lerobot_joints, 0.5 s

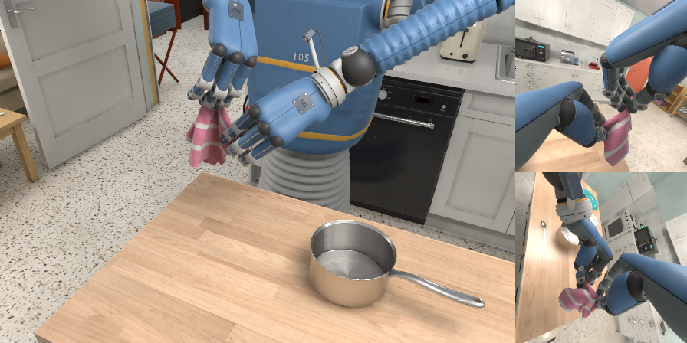R joints 134 16 63 99 -83 -59 26, 669 -11 332, 17 -41 -90, 70 69 -18, 0, tips 28 70 197, 37 94 199, 7 85 200, -22 84 194. L joints 128 41 41 119 12 16 -21, 681 45 242, 5 -73 -68, -99 3 -10, 0, tips 26 -62 198, 36 -84 201, 7 -80 199, -22 -81 193. Torso joints 330. Camera 1427 462 737, -74 -36 -57, -43 90 1
{"right_j1.pos": 134.1, "right_j2.pos": 15.5, "right_j3.pos": 63.0, "right_j4.pos": 98.8, "right_j5.pos": -82.9, "right_j6.pos": -59.3, "right_j7.pos": 26.2, "right_grip.pos": 0, "right_thumb_x.pos": 27.6, "right_thumb_y.pos": 69.9, "right_thumb_z.pos": 197.3, "right_index_x.pos": 36.8, "right_index_y.pos": 93.6, "right_index_z.pos": 199.0, "right_middle_x.pos": 7.1, "right_middle_y.pos": 85.3, "right_middle_z.pos": 199.7, "right_ring_x.pos": -21.9, "right_ring_y.pos": 84.3, "right_ring_z.pos": 193.9, "left_j1.pos": 127.7, "left_j2.pos": 40.5, "left_j3.pos": 40.8, "left_j4.pos": 118.7, "left_j5.pos": 12.2, "left_j6.pos": 15.8, "left_j7.pos": -20.9, "left_grip.pos": 0, "left_thumb_x.pos": 25.6, "left_thumb_y.pos": -62.2, "left_thumb_z.pos": 198.4, "left_index_x.pos": 36.3, "left_index_y.pos": -84.0, "left_index_z.pos": 201.0, "left_middle_x.pos": 7.0, "left_middle_y.pos": -80.1, "left_middle_z.pos": 199.1, "left_ring_x.pos": -22.2, "left_ring_y.pos": -80.6, "left_ring_z.pos": 193.4, "t1.pos": 329.7}

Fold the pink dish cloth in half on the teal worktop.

{"right_j1.pos": 127.5, "right_j2.pos": 23.4, "right_j3.pos": 63.0, "right_j4.pos": 103.0, "right_j5.pos": -84.2, "right_j6.pos": -50.3, "right_j7.pos": 29.1, "right_grip.pos": 0, "right_thumb_x.pos": 29.9, "right_thumb_y.pos": 99.3, "right_thumb_z.pos": 184.4, "right_index_x.pos": 36.1, "right_index_y.pos": 78.2, "right_index_z.pos": 193.7, "right_middle_x.pos": 8.0, "right_middle_y.pos": 74.8, "right_middle_z.pos": 195.1, "right_ring_x.pos": -21.9, "right_ring_y.pos": 84.4, "right_ring_z.pos": 193.9, "left_j1.pos": 146.9, "left_j2.pos": 17.6, "left_j3.pos": 23.9, "left_j4.pos": 123.5, "left_j5.pos": 28.1, "left_j6.pos": 16.5, "left_j7.pos": -20.6, "left_grip.pos": 0, "left_thumb_x.pos": 30.2, "left_thumb_y.pos": -96.4, "left_thumb_z.pos": 184.7, "left_index_x.pos": 35.4, "left_index_y.pos": -61.0, "left_index_z.pos": 192.0, "left_middle_x.pos": 8.0, "left_middle_y.pos": -72.1, "left_middle_z.pos": 194.7, "left_ring_x.pos": -22.2, "left_ring_y.pos": -81.0, "left_ring_z.pos": 193.2, "t1.pos": 330.1}
